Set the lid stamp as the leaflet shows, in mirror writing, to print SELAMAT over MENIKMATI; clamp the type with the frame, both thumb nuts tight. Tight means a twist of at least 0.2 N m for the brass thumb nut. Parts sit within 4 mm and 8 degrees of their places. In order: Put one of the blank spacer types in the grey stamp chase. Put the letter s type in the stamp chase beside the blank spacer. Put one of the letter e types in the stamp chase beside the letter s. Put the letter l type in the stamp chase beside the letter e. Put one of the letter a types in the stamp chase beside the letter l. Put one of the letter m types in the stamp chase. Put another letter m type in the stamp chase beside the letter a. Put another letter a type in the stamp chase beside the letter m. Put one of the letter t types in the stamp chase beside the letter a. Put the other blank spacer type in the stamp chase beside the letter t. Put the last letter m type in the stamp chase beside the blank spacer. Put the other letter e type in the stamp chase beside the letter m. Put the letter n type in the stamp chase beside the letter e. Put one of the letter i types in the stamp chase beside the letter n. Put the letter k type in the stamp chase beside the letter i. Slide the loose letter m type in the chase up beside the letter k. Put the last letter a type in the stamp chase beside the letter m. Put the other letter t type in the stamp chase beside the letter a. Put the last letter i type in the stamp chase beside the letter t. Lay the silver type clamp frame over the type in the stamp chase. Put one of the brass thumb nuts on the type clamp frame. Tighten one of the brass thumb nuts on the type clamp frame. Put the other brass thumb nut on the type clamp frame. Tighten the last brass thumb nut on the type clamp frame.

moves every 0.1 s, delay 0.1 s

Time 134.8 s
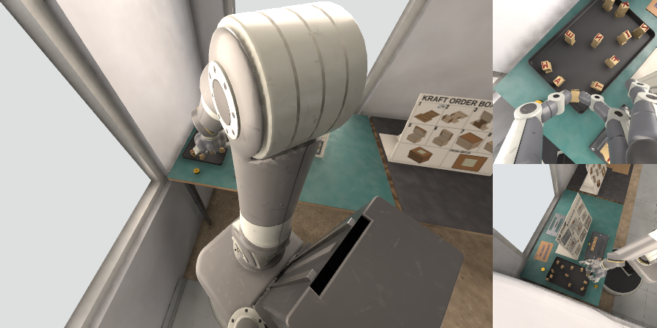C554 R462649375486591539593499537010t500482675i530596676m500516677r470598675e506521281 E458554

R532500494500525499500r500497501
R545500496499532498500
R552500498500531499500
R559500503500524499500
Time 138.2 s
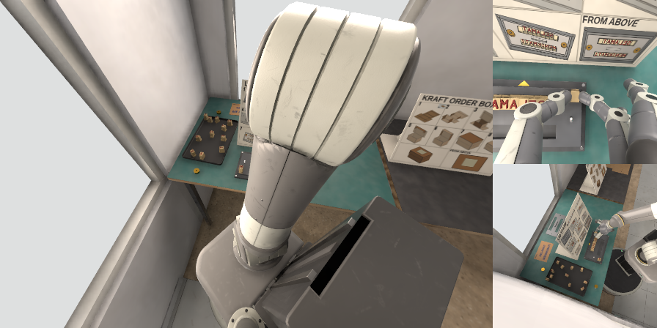C554 R549657369512592538598496480011t500482675i530595676m500516677r470595676e513521282 E458554

Rt500498500m500501500
R500499500t500497500m500503500
R500498500t500496500m500503500
R500497500
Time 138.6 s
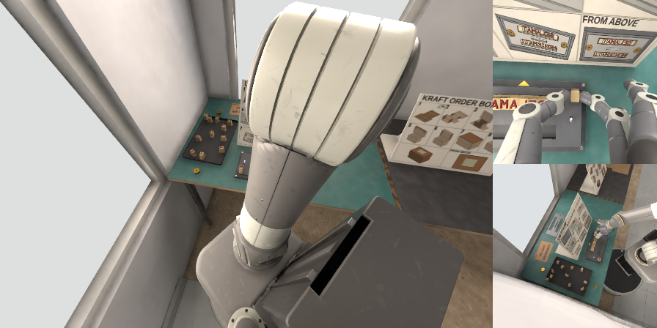C554 R549657369512592538598496480018t500479676i530595676m500520678r470595676e513521282 E458554

R500491500t500497500i500510495r500510495
R500485500i500517491m500501500r500517491
R500481500499502500500i500517490m500501500r500517490
R499481501498506500500t500499500i500516489m500501500r500516489
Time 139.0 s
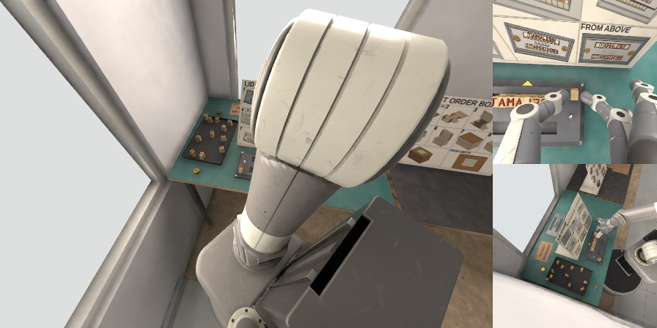C554 R549651369512592538598496478021t500477676i530609669m500521678r470609669e514521275 E458554

R500488501496514501500i500514490m500501500r500514489
R500496501495523503500i500511492r500511492
R499500503493531505500r500507495
R500500503492537506500i500502498
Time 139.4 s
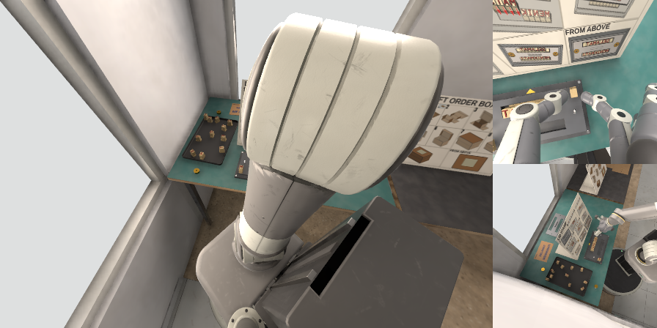C554 R549648369518595526585498448022t500476676i530624658m500522678r470624658e511521278 E458554

R501500503492543508500i500501499
R501500503493546511500i500503497r500500499
R501500503495547512500
R502500502497545512500r500503497
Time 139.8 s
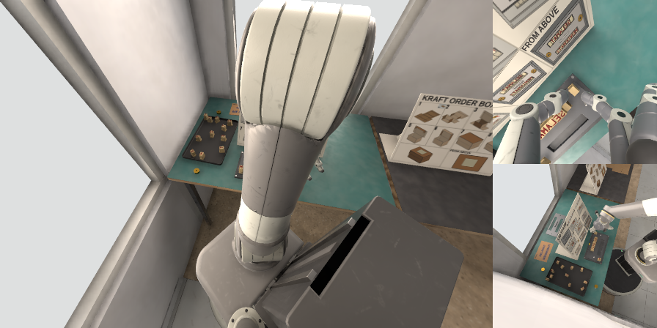C554 R550648369513599504533499405022t500476676i530622659m500522678r470621660e510522293 E458554

R501501501499538510500
R501502500500530508500r500505496
R501504500501520506500r500505496
R501505500501510503500r500503497
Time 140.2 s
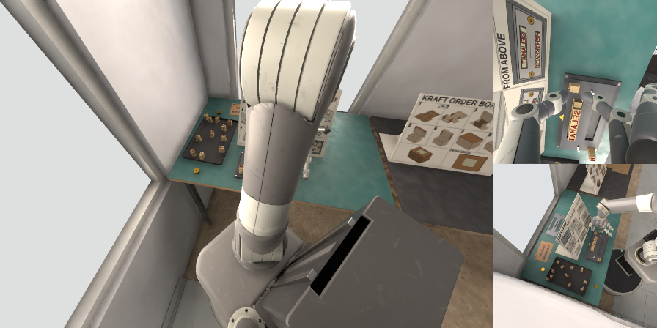C554 R550650370500600500484500401022t500476676i530622659m500522678r470625657e511523299 E458554

R501504500501504501500r500500499
Rr500501499
R500500500500500500500r500503497
Rr500503497
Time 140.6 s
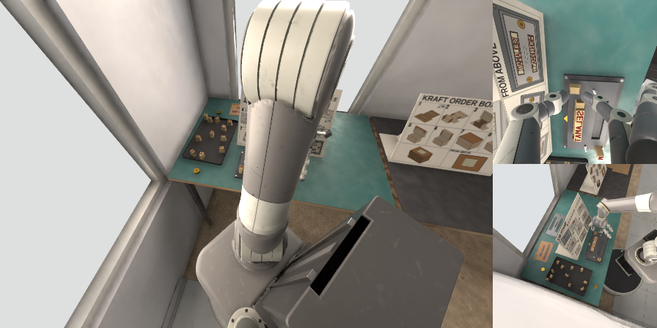C554 R550650370500600500481500402022t500476676i530622659m500522678r470622659e511523300 E458554

Rr500504497
Rr500504496
Rr500503497
Rr500501499
Rt500497500m500503500
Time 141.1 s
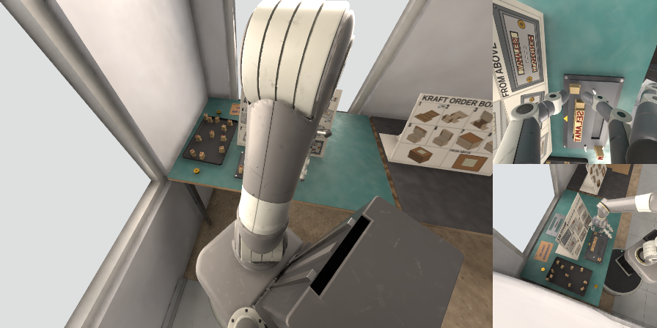C554 R550650370500600500482500402022t500476676i530622659m500522678r470625656e511523300 E458554

R499503500500501500500
R499508500500503500500
R499512500500503500500
R500513500500502500500
R500511500
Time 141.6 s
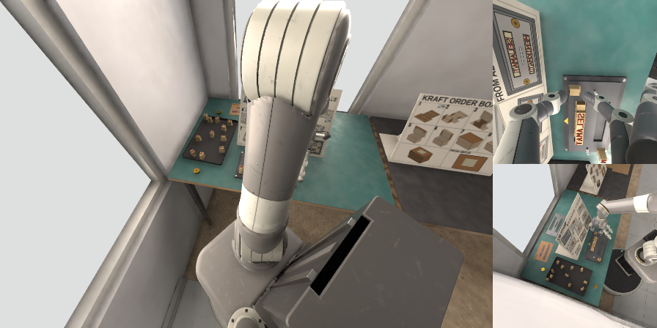C554 R550655370500600500478500402028t500473676i530622659m500525678r470625657e511524303 E458554

R500508500
R500504500
hold
R500500500
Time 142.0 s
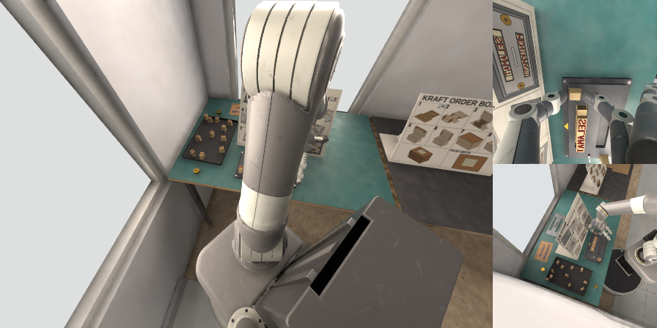C554 R550657370500600500478500402028t500473676i530622659m500525678r470625657e511524305 E458554

hold
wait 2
Rt500505500i500502498m500495500
R500501500
Rt500505500m500495500
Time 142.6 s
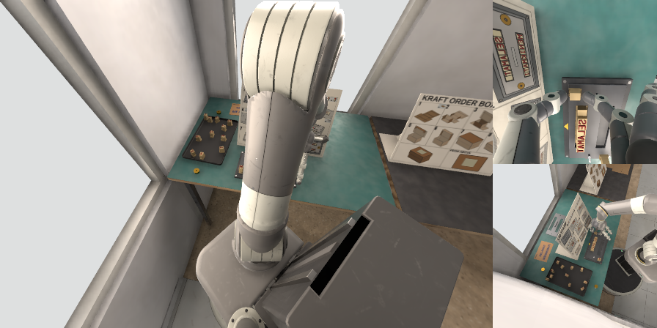C554 R550657370500600500478500402024t500475676i530622660m500523678r470625657e511525305 E458554

R500499500t500505500i500503497m500495500
Rt500505500m500495500
R500497500t500501499m500497499
R500492500t500504498i500502498m500492496r500496503
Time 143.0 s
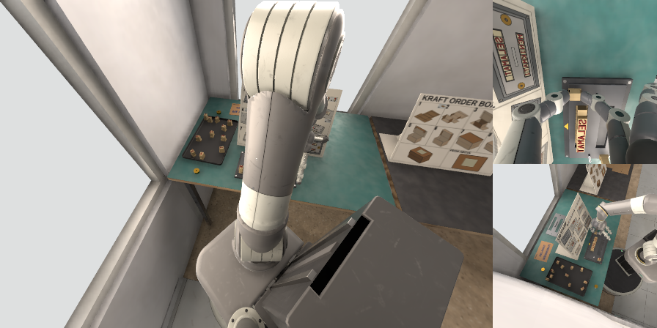C554 R550657370500600500478500402017t500479676i530621660m500519679r470625657e511524305 E458554

R499486500t500507497i500498502m500486494r500493506
R496482500t500509496i500494505m500486494r500493506
R490481501499500500500t500510497i500492506r500492506
R479488503498500500500i500492506r500492506
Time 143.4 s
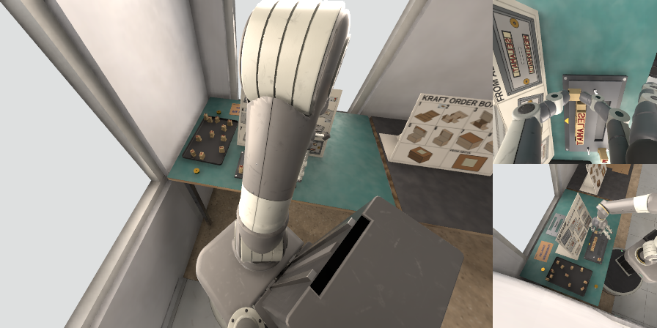C554 R548650370500600500478500402015t500479675i530617664m500518677r470618662e510523299 E458554

R468496505497499501500t500509497i500494505m500486495r500492506
R456500506495498501500i500494504r500492505
R446500507494498501500i500496502r500492505
R443500507494499501500i500498501r500492505
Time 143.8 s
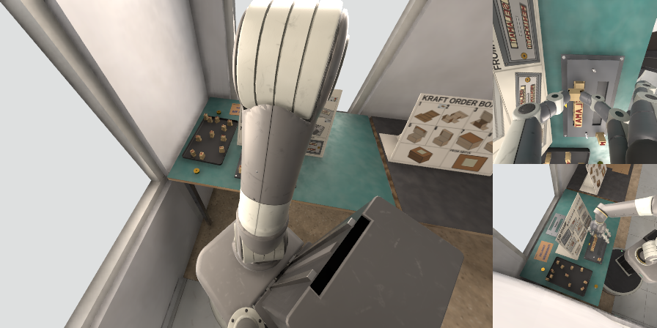C554 R532648372499600495480495402015t500480675i530608671m500518678r470608669e507523299 E458554

R444501507495499502500r500492505
R453502506496499502500r500492504
R464504504497499502500
R478510502498499501500
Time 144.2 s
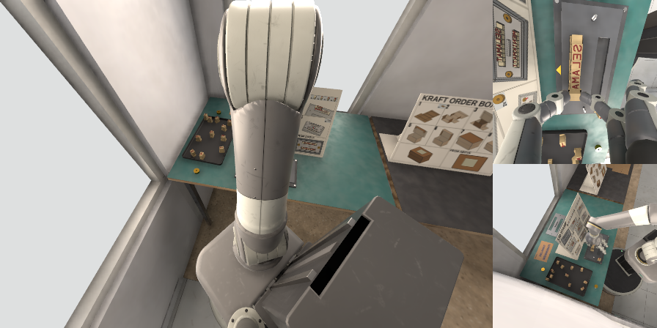C554 R508649374498599487481487403015t500480675i530603673m500518678r470598675e503524303 E458554

R488515502r500497501
R495515501499500501500
R499512500
R501507500
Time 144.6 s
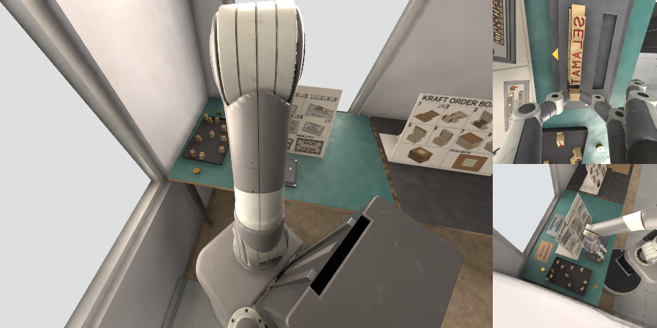C554 R505655375498599485482485403015t500480675i530603673m500518678r470595676e501526308 E458554

hold
hold
hold
hold
R503500499502501498500
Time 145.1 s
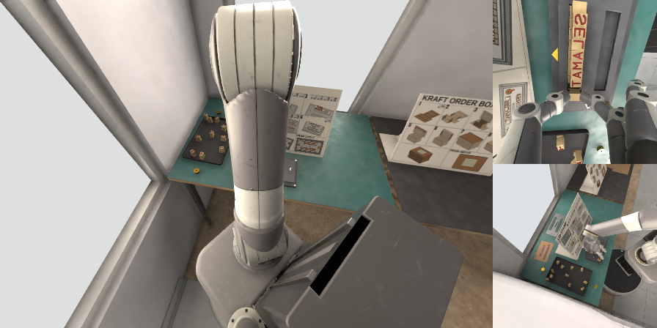C554 R505656375497599485482485403015t500480675i530603673m500518678r470595676e501526308 E458554

R505500498503503496500
R504500498502502497500
R503501499501501498500
R502502499
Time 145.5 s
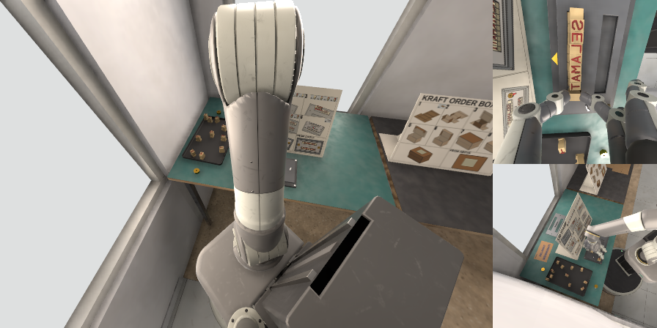C554 R507656375501599488479489403015t500480675i530603673m500518678r470595676e501525306 E458554

R500502500
R500503501
R500504501
R500504499503499499500e492500497
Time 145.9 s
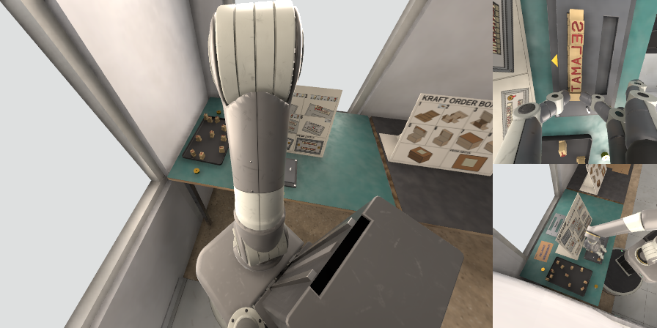C554 R507658375501599488478489403015t500480675i530603673m500518678r470595676e501525307 E458554

R500503498506500499500e488498490
R499502498507500499500e488498487
R500503498506500499500e489498488
R499502498505500499500
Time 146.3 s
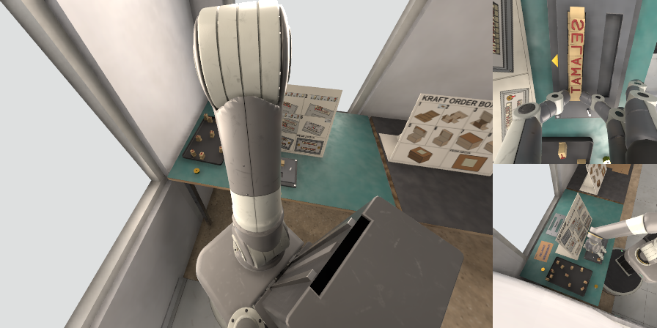C554 R507659374503600498478498402014t500480675i530603673m500518678r470595676e496524302 E458554

Re495499495
hold
hold
hold
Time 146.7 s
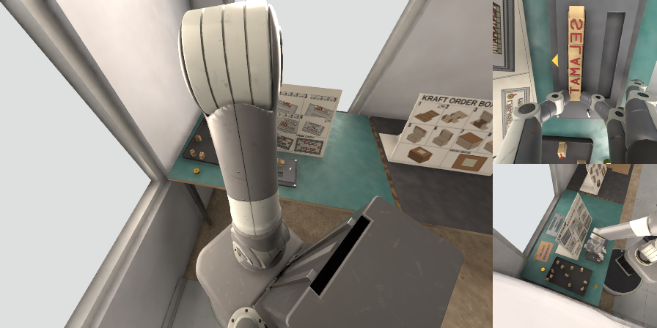C554 R507659374503600500478501402014t500480675i530603673m500518678r470595676e495524301 E458554

R500502500t500505498i500503498m500491497
Rt500501500i500501499m500498500
Rt500499500i500501500m500501500
Rt500498500m500503500
R500501500t500496500m500504500
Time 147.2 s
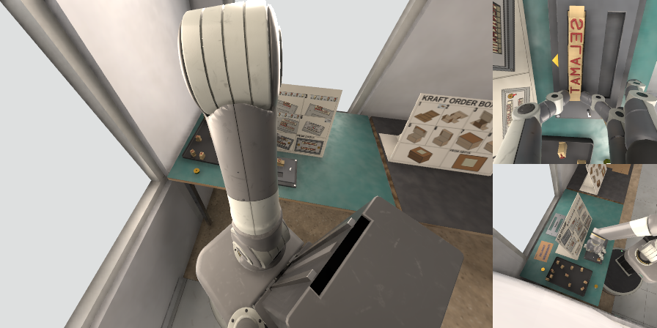C554 R507659374503600500478501402018t500479675i530602674m500520678r470595676e495524301 E458554

R500498500t500496500m500504500
R500492500t500495500i500502499m500504500r500504498e501498493
R500484500t500497500i500509494r500512494e502497488
R498478500500499500500i500512492r500520489e503496485
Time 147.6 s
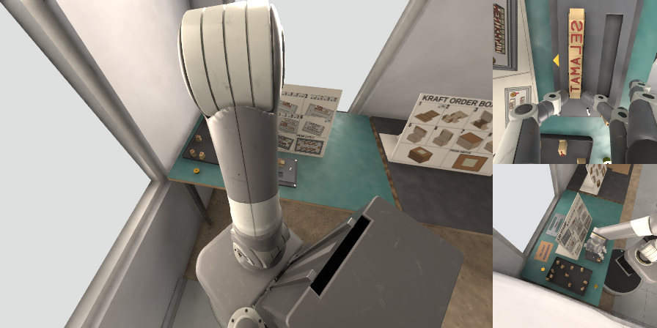C554 R507655374503600500478501402026t500475675i530606671m500524678r470599674e495523298 E458554

R494478501500498500500i500512491r500520488e504496485
R483485502500495500500i500508494r500516489e500498491
R471493504500491500500i500505496r500510492
R458499506500486500500i500505496r500506495
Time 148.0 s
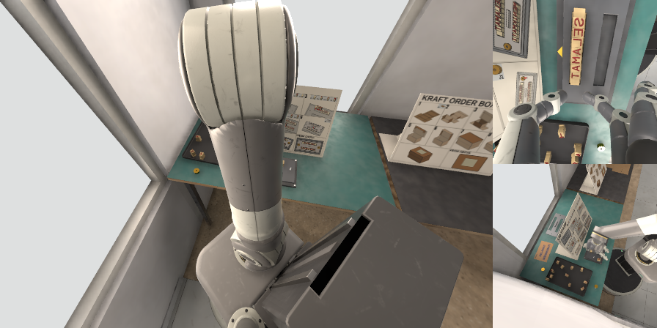C554 R499648375503600501487501401027t500474675i530614666m500524678r470621661e496523293 E458554

R447500507499482501500t500499501
R440500508499480501500i500505496r500502498
R437500509500479501500i500505496
R436500508500478502500i500505496
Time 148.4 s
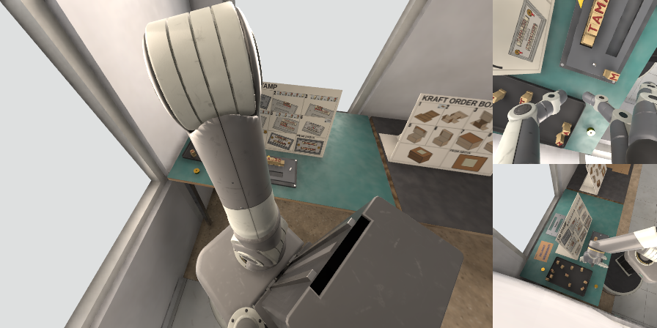C554 R474648378503600501516500401028t500473676i530618663m500524678r470623659e485525296 E458554

R436500508500478502500i500505496r500503497
R437500509500479502500i500505495
R439501508500480502500
R449502507500483502500
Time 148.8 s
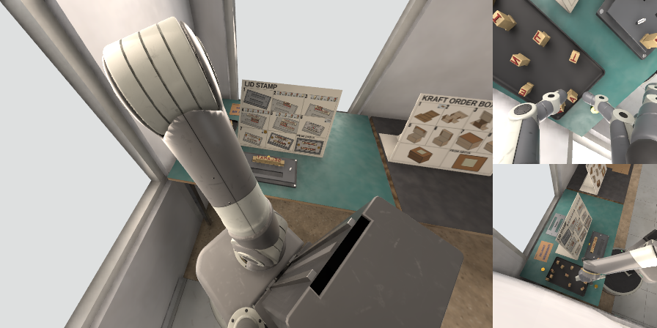C554 R443649382501600500550500413028t500473676i530624657m500524678r470622659e472530300 E458554

R461503506500487501500
R475505504500491501500
R486506502500495501500
R495504501
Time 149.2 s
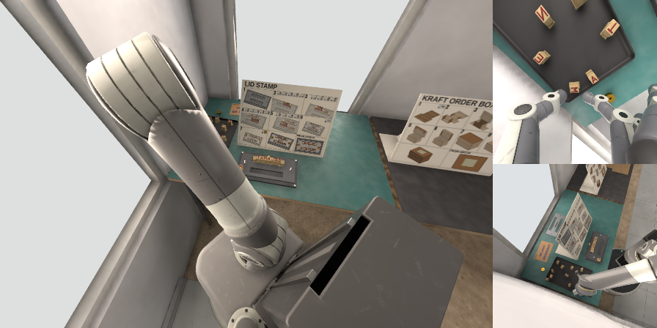C554 R433651383501600500560500420028t500473676i530625657m500524678r470622659e465534303 E458554

R499501501
R501500500500500501500
hold
hold
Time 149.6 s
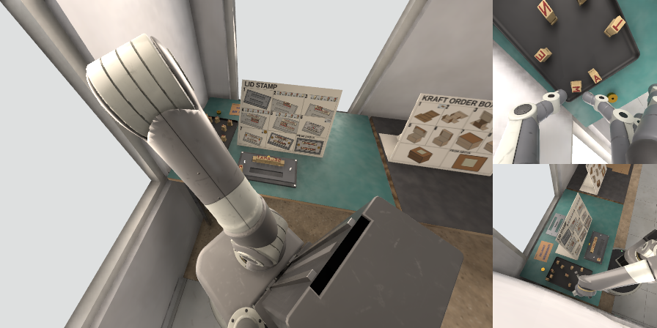C554 R433651383500600500560500420028t500473676i530625656m500524678r470622659e465534303 E458554

hold
R501504500
R502509499500499500500
R502514499
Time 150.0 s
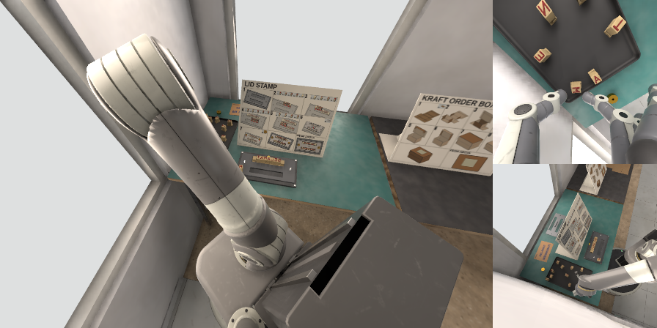C554 R434654383500600500560500420028t500473676i530625656m500524678r470622659e465534304 E458554

R501515500
R501512500
R500508500
R500504500
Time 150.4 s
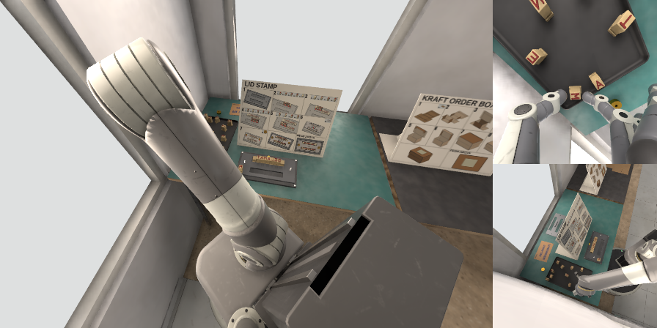C554 R434658383500600500561500420028t500473676i530625656m500524678r470622659e463536305 E458554

hold
hold
hold
R500501500t500506500m500496501r500503497
hold
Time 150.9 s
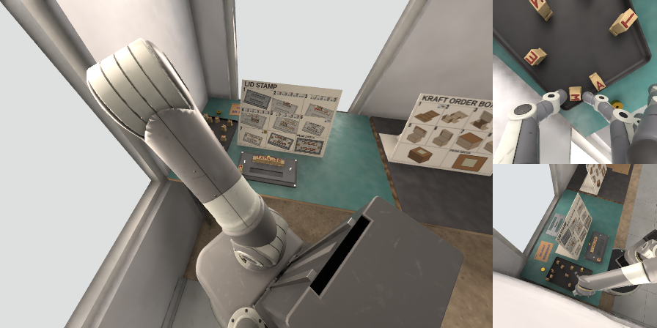C554 R434659383500600500561500420027t500474676i530625656m500524678r470622659e463536305 E458554

Rm500496500
R500499500t500506500m500494500r500503497
R500498500t500506500m500494500
R500497500t500502499m500498499
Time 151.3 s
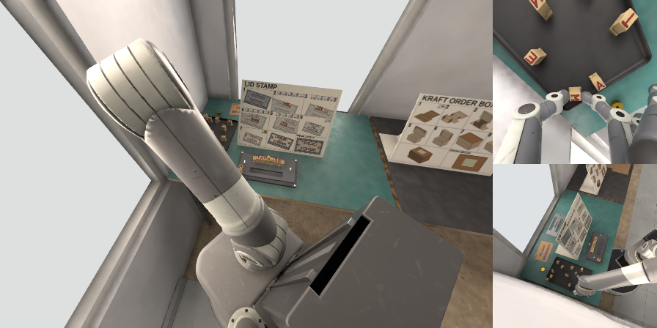C554 R434659383500600500561500420017t500480677i530625656m500520679r470621660e463536305 E458554

R500491500t500504498i500497503m500493497r500502498
R501483500t500507496i500494505m500487494r500498501
R502475499500499499500t500509496i500493506m500484494r500494505
R504473498500497499500i500492506m500485494r500493505
